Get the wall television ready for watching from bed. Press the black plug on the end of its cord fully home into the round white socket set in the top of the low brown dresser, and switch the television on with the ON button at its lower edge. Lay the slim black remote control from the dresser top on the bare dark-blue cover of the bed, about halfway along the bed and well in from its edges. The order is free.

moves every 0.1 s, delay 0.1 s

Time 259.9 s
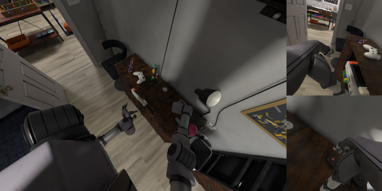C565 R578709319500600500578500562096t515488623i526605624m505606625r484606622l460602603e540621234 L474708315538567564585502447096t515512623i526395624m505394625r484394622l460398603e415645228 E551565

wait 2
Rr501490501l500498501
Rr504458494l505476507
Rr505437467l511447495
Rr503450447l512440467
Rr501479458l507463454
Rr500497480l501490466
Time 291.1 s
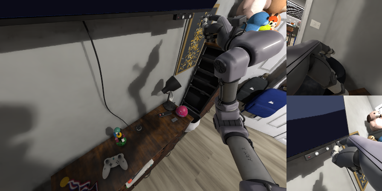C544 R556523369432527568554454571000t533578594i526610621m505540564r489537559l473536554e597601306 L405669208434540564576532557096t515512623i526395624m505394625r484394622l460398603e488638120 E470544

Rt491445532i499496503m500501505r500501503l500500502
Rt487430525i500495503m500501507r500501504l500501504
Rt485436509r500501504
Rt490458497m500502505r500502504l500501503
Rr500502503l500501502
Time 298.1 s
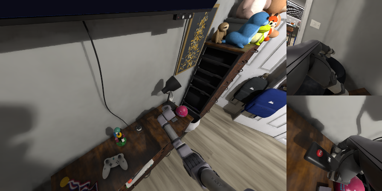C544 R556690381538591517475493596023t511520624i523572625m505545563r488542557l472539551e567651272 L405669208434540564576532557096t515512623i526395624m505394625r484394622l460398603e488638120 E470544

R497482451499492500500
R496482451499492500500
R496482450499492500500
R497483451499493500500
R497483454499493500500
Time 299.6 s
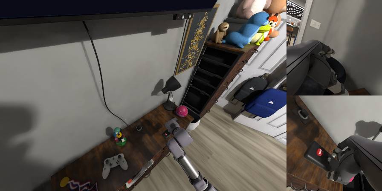C544 R552672334533591525450494587023t513520624i523572625m505545563r488543556l472540550e584659235 L405669208434540564575532557096t515512623i526395624m505394625r484394622l460398603e488638120 E470544

B480497531
Rt509540485i497460482 B471496544
B465495553
B459494563
B454492571
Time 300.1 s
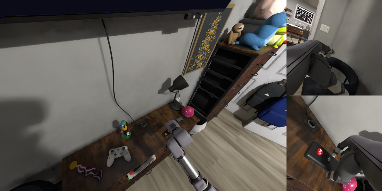C544 R552672334533591525450494587023t515520624i523572625m505545563r488543556l472540550e583659235 L405669208435540564576532557096t515512623i526395624m505394625r484394622l460398603e488638120 E470544

B451492577
R501500499500500501500 B450491578
B449491580
B449491579
B452492575
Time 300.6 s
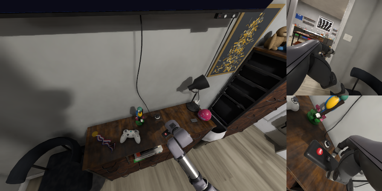C544 R552672334532591525451494587024t515520624i523572625m505545563r488543556l472540550e583659235 L405669208435540564576532557096t515512623i526395624m505394625r484394622l460398603e488638119 E470544

B456493569
B462494559
B467495551
B474496541
B482498528
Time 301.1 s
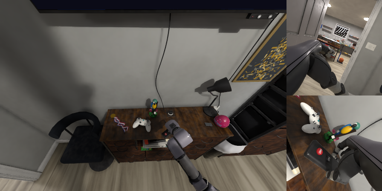C544 R552672334532591525451494587024t515520624i523572625m505545563r488543556l472540550e583659235 L405669208435540564576532557096t515512623i526395624m505394625r484394622l460398603e488638120 E470544

B491499514
B498500505
B501501505
B500502510
B499503517
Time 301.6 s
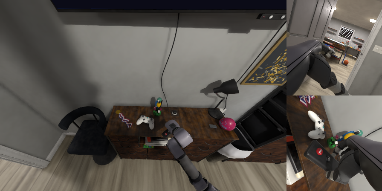C544 R552672334532591525451494587024t515520624i523572625m505545563r488543556l472540550e584659235 L405669208435540564576532557096t515512623i526395624m505394625r484394622l460398603e488638120 E470544

B498504522
R500500500 B498506528
B497506533
B497507538
B497508543
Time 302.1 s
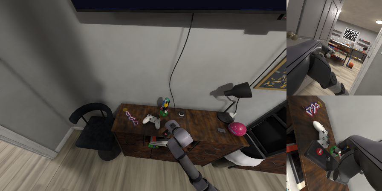C544 R552673334532591525451494587024t515520624i523572625m505545563r488543556l472540550e584659235 L405669208434540564576532557096t515512623i526395624m505394625r484394622l460398603e488638120 E470544

B497509548
B497510553
B496510557
B495511562
B495512566
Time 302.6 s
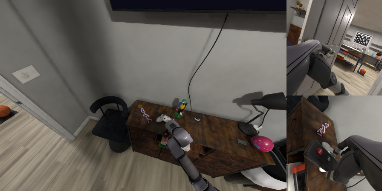C544 R552672334532591525451494587024t515520624i523572625m505545563r488543556l472540550e584659235 L405669208435540564576532557096t515512623i526395624m505394625r484394622l460398603e488638120 E470544

B496513568
B495513572
B495513575
B494514580
B494515580
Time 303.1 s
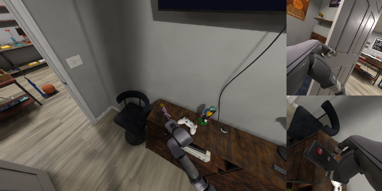C544 R552672334532591525451494587024t515520624i523572625m505545563r488543556l472540550e583659235 L405669208435540564576532557096t515512623i526395624m505394625r484394622l460398603e488638119 E470544

B494515583
B494515586
B494515587
B493516589
B493516588
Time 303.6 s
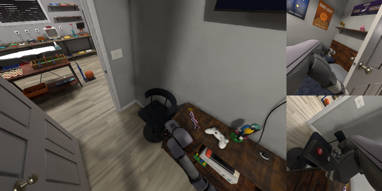C544 R552672334533591525451494587024t515520624i523572625m505545563r488543556l472540550e583659235 L405669208435540564576532557096t515512623i526395624m505394625r484394622l460398603e488638119 E470544

B493516589
B494516589
B494516588
B494516590
B493516589
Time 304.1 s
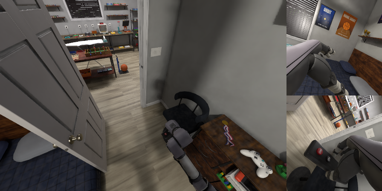C544 R552672334533591525451494587024t515520624i523572625m505545563r488543556l472540550e583659235 L405669208435540564576532557096t515512623i526395624m505394625r484394622l460398603e488638119 E470544

B494516586
B494515584
B494515583
B494515582
B494514578
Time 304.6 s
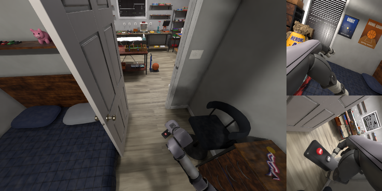C544 R552672334533591525451494587024t516520624i523572625m505545563r488543556l472540550e583659235 L405669208435540564576532557096t515512623i526395624m505394625r484394622l460398603e488638119 E470544

B495513574
B495513573
B495513568
B495512565
B496511560
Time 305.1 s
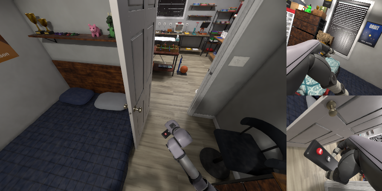C544 R552672334533591525451494587024t516520624i523572625m505545563r488543556l472540550e584659235 L405669208435540564576532557096t515512623i526395624m505394625r484394622l460398603e488638119 E470544

B496510558
B497509553
B497508546
Rt506540485 B497508543
B498507537
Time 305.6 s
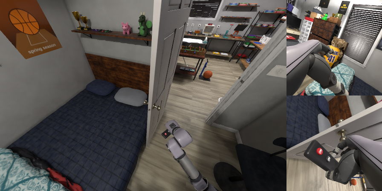C544 R552673334532591525451494587024t516520624i523572625m505545563r488543556l472540550e584659235 L405669208435540564576532557096t515512623i526395624m505394625r484394622l460398603e488638119 E470544

B498506533
B498505527
B499504521
B499503516
B499502510
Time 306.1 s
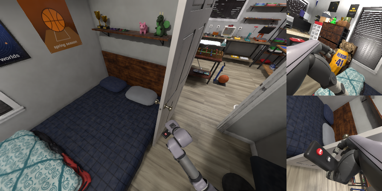C544 R552673334532591525451494587024t515520624i523572625m505545563r488543556l472540550e584659235 L405669208435540564576532557096t515512623i526395624m505394625r484394622l460398603e488638120 E470544

B500501505
hold
hold
hold
hold
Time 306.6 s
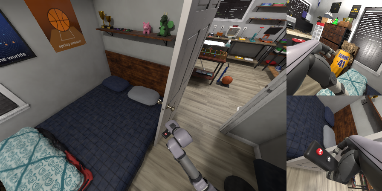C544 R552672334532591525451494587024t515520624i523572625m505545563r488543556l472540550e584659235 L405669208434540564576532557096t515512623i526395624m505394625r484394622l460398603e488638120 E470544

hold
hold
B505501503
B515504510
B529507518
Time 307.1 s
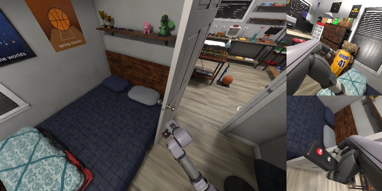C544 R553673333532591525450494587024t515520624i523572625m505545563r488543556l472540550e584659235 L405669208435541564576532557096t515512623i526395624m505394625r484394622l460398603e488638119 E470544

B541510526
B551512532
B558515537
B562516540
B562516541
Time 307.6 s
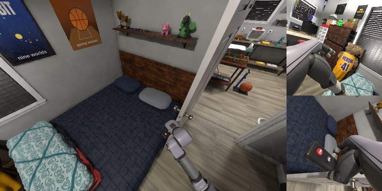C544 R552672334532591525451494587023t515520624i523572625m505545563r488543556l472540550e587659232 L405669208435540564576532557096t515512623i526395624m505394625r484394622l460398603e490638118 E470544

B561516540
B557515537
B549513531
B538510525
B526506517
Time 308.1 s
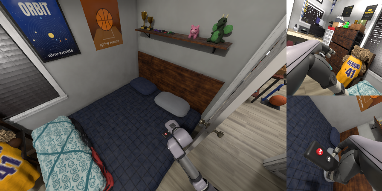C544 R552672334532591525451494587023t515520624i523572625m505545563r488543556l472540550e586659233 L405669209435540564576532557096t515512623i526395624m505394625r484394622l460398603e489638118 E470544

B513503508
B508500503
B513498504
B526497509
B540497513
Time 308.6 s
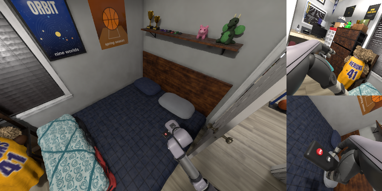C544 R553673333532591525450494587024t515520624i523572625m505545563r488543556l472540550e584659234 L405669208435541564576532557096t515512623i526395624m505394625r484394622l460398603e488638119 E470544

B551497516
B560496518
B564495520
B566495521
B567495522
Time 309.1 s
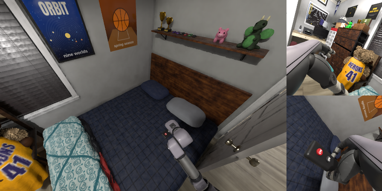C544 R552673334532591525451494587024t515520624i523572625m505545563r488543556l472540550e586659231 L405669208435540564576532557096t515512623i526395624m505394625r484394622l460398603e489638117 E470544

B562496520
B557496518
B547497515
B537497512
B525498508
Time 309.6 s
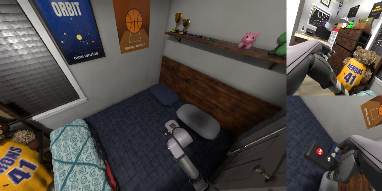C544 R552672334532591525451494587023t514520624i523572625m505545563r488543556l472540550e585659233 L405669209434540564576532557096t515512623i526395624m505394625r484394622l460398603e489638118 E470544

B512499504
hold
hold
hold
hold
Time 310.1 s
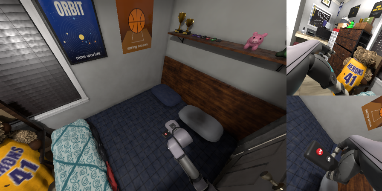C544 R552673334532591525451494587023t514520624i523572625m505545563r488543556l472540550e584659235 L405669208434540564575532557096t515512623i526395624m505394625r484394622l460398603e488638120 E470544

hold
hold
R500500500
R500502500 L500503500
R500506500e500506500 L500506500e500506500
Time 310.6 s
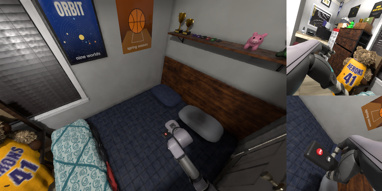C544 R552673334532591525451494587023t514520624i523572625m505545563r488543556l472540550e584659235 L405669208434540564575532557096t515512623i526395624m505394625r484394622l460398603e488638120 E470544

R500510500e500511501 L500510500e500511500
R500513500e500515501 L500513500e499515499
R500515500e500517501 L500516500e500517499
R500520500e500520500 L500520500e500520500
R500522500e500521499 L500522500e501521501
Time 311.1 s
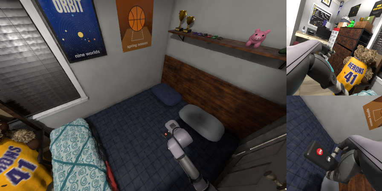C544 R552673334532591525451494587023t514520624i523572625m505545563r488543556l472540550e584658235 L405669208434540564575532557096t515512623i526395624m505394625r484394622l460398603e488637120 E470544

R500526500e500521498 L500526500e502522502
R500525500e500521498 L500525500e501522502
R500523500e500521499 L500523500e501521501
R500520500t508540485e500521500 L500520500e500521500
R500521500e500522501 L500521500e500522500
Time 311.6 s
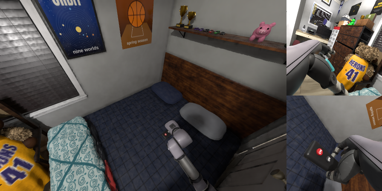C544 R552674334532591525451494587023t515520624i523572625m505545563r488543556l472540550e584658234 L405671208434540564576532557096t515512623i526395624m505394625r484394622l460398603e489638120 E470544

R500520500e500522501 L500521500e500522500
R500521500e500522500 L500522500e500522500
R500521500e500522500 L500522500e500522500
R500522500e500522500 L500522500e500522500
R500521500e500522500 L500521500e500522500
